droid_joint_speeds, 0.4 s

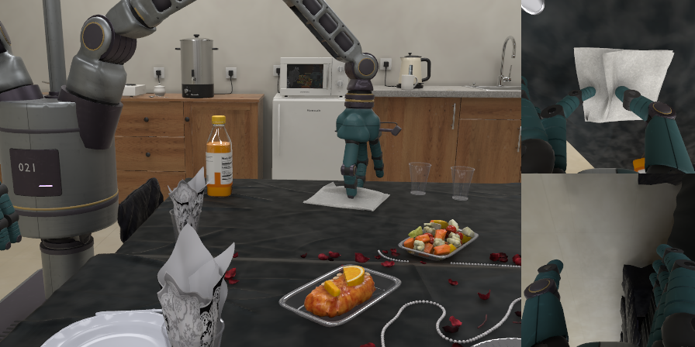R joints -20 63 5 76 -29 52 -48, 741 125 49, 0 0 -100, 0 100 0, 202, tips 0 -119 232, 37 116 235, 0 116 235, -37 116 235. L joints 68 39 -28 82 27 45 54, 95 942 -7, 3 -1 -100, 93 -36 4, 43, tips 0 31 231, 37 -165 206, 0 -41 234, -37 -164 206. Torso joints 26. Camera 1581 775 364, -97 -7 -22, -8 100 0

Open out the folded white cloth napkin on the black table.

[0.00, 0.00, 0.00, 0.00, 0.00, 0.00, 0.00, 0.00, 0.000, 0.000, 0.000, 0.000, 0.000, 0.000, 0.000, 0.000, 0.000, 0.000, 0.000, 0.000, -0.02, -0.01, -0.01, 0.02, -0.01, -0.01, 0.02, 0.81, 0.000, -0.011, 0.000, 0.000, 0.000, 0.000, 0.000, -0.003, 0.000, 0.000, 0.000, 0.000, 0.000]
